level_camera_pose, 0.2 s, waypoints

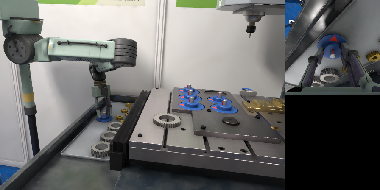R -185 436 1063, 14 97 -19, 81 0 59, 45. Base. Camera 1111, 1 29 96, 100 -4 0
R454609516514597481581500559045 B500500500

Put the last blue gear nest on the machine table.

R456601515514597481581500559033
